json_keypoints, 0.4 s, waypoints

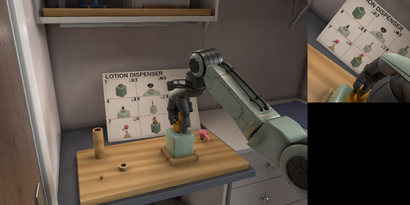R 692 -143 152, 0 -1 -100, 92 -40 0, 50, tips 19 21 149, 31 90 150, 7 90 150, -13 50 71. Base. Camera 180 409 497, 72 -61 -34, -65 -76 -1
{"arm": {"points": [692.2, -141.5, 271.7, 659.3, -128.4, 151.8, 723.8, -156.6, 151.7], "thumb": [18.7, 20.9, 148.7], "index": [30.8, 90.3, 150.2], "middle": [7.4, 90.5, 150.1], "ring": [-13.4, 50.2, 70.9]}, "base": [0.0, 0.0, 0.000]}

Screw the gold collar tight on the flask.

{"arm": {"points": [692.0, -143.5, 270.8, 656.3, -149.4, 151.0, 726.4, -137.4, 150.6], "thumb": [19.6, 21.0, 148.7], "index": [30.9, 90.5, 150.2], "middle": [8.3, 90.7, 150.1], "ring": [-13.4, 48.0, 79.2]}, "base": [0.1, 0.0, 0.000]}
